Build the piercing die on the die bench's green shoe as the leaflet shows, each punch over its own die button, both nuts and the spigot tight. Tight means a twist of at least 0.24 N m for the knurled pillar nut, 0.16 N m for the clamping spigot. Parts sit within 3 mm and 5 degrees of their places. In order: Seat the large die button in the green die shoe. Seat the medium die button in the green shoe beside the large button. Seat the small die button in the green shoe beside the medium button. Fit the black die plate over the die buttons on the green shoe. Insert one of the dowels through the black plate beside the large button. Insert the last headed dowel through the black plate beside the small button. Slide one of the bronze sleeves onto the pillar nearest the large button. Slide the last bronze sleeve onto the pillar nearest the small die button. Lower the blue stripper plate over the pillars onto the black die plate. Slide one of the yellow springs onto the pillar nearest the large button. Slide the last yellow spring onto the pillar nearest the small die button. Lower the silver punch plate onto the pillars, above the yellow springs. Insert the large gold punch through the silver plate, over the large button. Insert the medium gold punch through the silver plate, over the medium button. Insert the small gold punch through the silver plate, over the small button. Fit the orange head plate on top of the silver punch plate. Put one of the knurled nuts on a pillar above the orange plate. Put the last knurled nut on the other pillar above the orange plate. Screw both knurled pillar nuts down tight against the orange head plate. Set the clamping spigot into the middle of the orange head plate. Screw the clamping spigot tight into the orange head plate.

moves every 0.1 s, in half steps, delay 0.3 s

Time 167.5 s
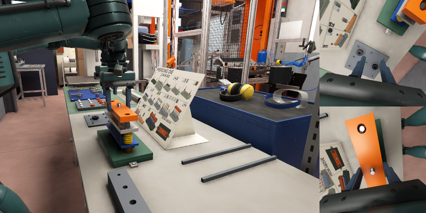C515 R468548423500600500410500456056e479482350 L447548484500600501426500433040e376485504

R500510500
R500502500
hold
hold
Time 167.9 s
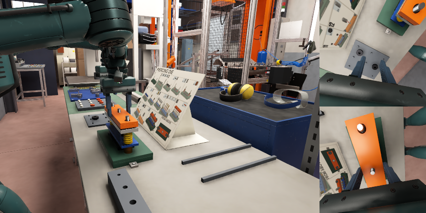C515 R469552423500600500410500457056e479485351 L447548484500600501426500433040e376485504

R500502500500500500511 L505512511500498500508
R500500500 L508528524500496500500
R500486500 L513552544500492500500
R502466499 L518572559500488500500
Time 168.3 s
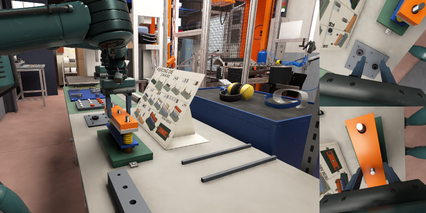C515 R469553423500600500410500457058e479485351 L447548484500600501426500433041e376485504

R509448492 L519584566500486500500e518530498
R523442481 L519582557500486500500
R547452462 L512566535500490500500
R572466446 L504550514
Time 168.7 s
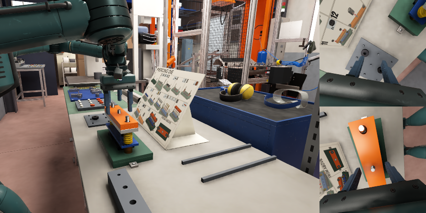C515 R469548423500600500410500456067e479483350 L450560494499600500430500428048e377490505

R585474436 L502524503
R586476433 L502508499
R586476433
R587476432
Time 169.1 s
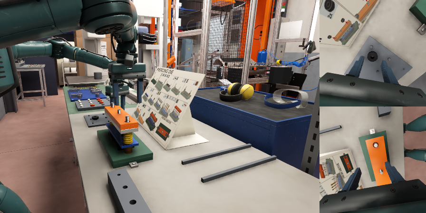C515 R480539414500600500410500456067e480480342 L452573501498600500434499424048e381496504

R586476433
R585476436e497494462
R576488441
R562504452498500501500
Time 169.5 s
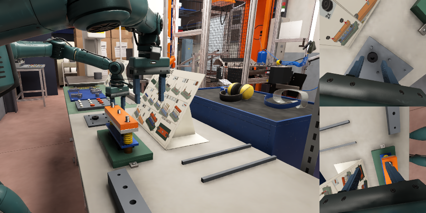C515 R498534400500600500410500456067e481480329 L452573501499600501434500425048e381496504

R539522471
R519530488
R505522497
hold
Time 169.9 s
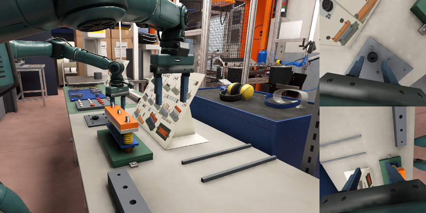C515 R513533389499600500410499456067e481480322 L452573501499600501434500425048e381496504

hold
hold
L498514501
L499530503
L498538501
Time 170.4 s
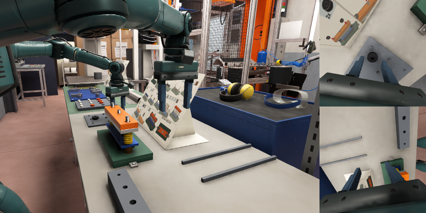C515 R514536388499600500410499456067e482482322 L452573501499600501434500425048e381496504

L500536500
L500522500
hold
hold
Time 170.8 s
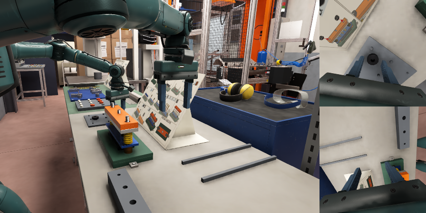C515 R514536388499600500410499456067e482482322 L452578501499600501434499425048e382499504

L500500500502498499472
hold
L500500500500500500500
hold
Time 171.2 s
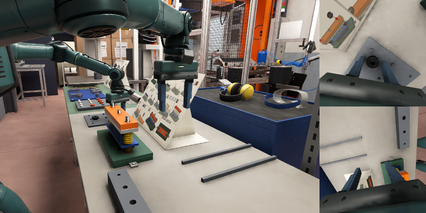C515 R514536388499600500410499456067e482482322 L452581501499600501434500425048e382500504

L500496500
L500484500
L503468498
L512452485
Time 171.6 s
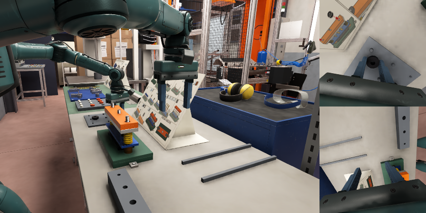C515 R514536388499600500410499456067e482482322 L452581501499600501435500424033e382500504

L526446470e523474491
L546450448e542474481
L558460431e558478471
R500502500 L566466421e567484463
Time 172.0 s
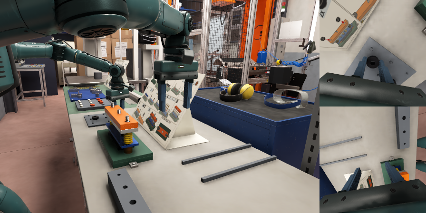C515 R514536388499600500410499456067e482482322 L453575500499600501435500424033e382498504

L568466420e568484458
L566464421
L563464416
L557464413
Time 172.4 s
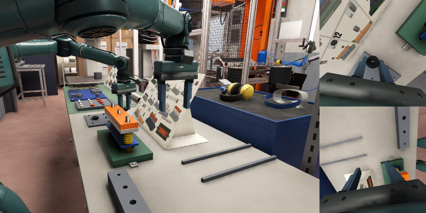C515 R514536388499600500410499456067e482483322 L464566487499600501435500424033e393493498

L549464411
L540462405e551482445
L529462402e542474446
L519460401
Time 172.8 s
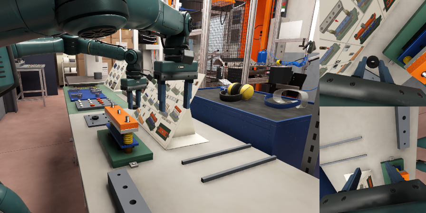C515 R514536388499600500410499456067e482483322 L478559470499600501435500424033e407491488

L509462400
R500498500 L501462396
L492466397
L486464398e521472454
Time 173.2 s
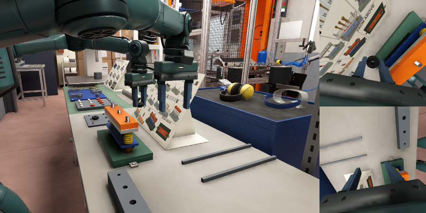C515 R514537388499600500410499456067e482483322 L485551450499600501435501424033e416487477

L482464398
L480466399
L483472405
L487492421
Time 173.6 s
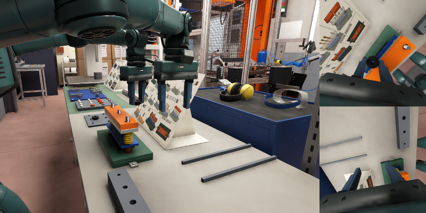C515 R514536388499600500410499456067e482483322 L484543428500600501435501424033e421482467

L491518444
L494534471
L498534489e504510495
L500522500
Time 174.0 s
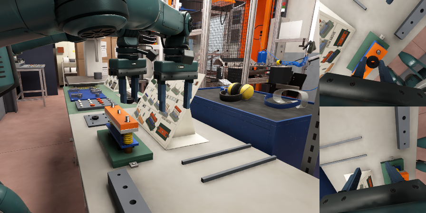C515 R514536388499600500410499456067e482483322 L481538408500600501435501424033e425479457

hold
hold
hold
L500502500
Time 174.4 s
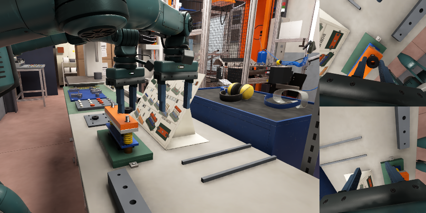C515 R514536388499600500410499456067e482483322 L480544404500600501435500424033e426481455

L500506500
L499510503
L499510503
L500510500
L500510500
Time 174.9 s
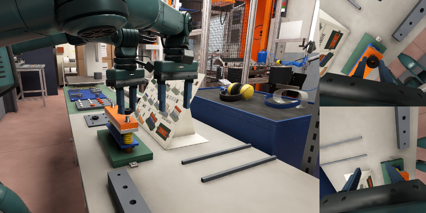C515 R514536388499600500410499456067e482483321 L480545404500600501435500424033e426481455

L500510500
L500510500
L500510500
L500510500
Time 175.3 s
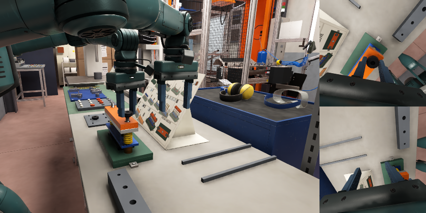C515 R514536388499600500410499456067e482483321 L480547405500600501435501424033e426483455

L500508500
L500500500
hold
hold
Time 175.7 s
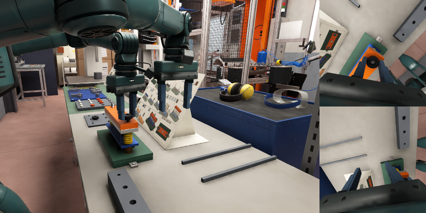C515 R514536388499600500410499456067e482483321 L480549404500600501435500424033e426484455

hold
hold
hold
L501500502500500500512
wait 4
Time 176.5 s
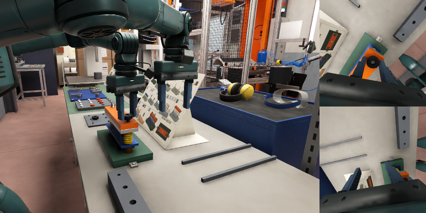C515 R514536388499600500410499456067e482483321 L480549405500600501435500424041e426484455

L500490500
L500472500500500500503
L498450504500490500500
L490432511500476500500
L477434524500466500500
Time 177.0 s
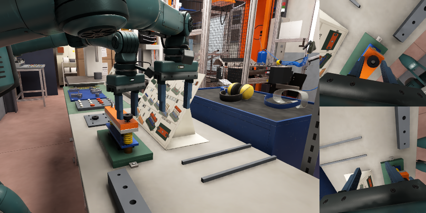C515 R514536388499600500410499456067e482483321 L480548405500600501435500424045e426484455

L463456539500462500500e469462545
L448486556500460500500e460472565
L435512571500460500500e451486580
L427528580499462503500e443496587
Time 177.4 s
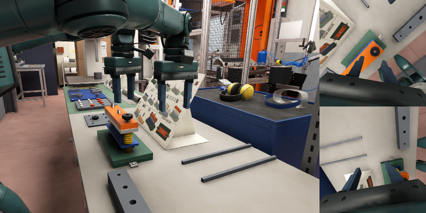C515 R514536388499600500410499456067e482483321 L477535408500600500450501414048e424477458

L425534584499462503500
L427534583500462500500
L431534585500462500500
L434534588501462502500e424510568
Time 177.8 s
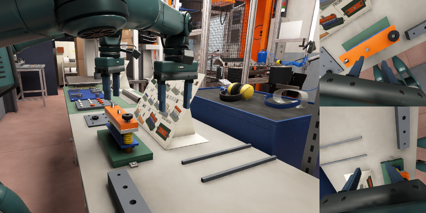C515 R514536388499600500410499456067e482483321 L464537423500600500476500403048e414474474

L438534590501462502500e420510561
L443534594500462500500e415516557
L447534596500462500500e412522552
L451534599501460502500e412524545
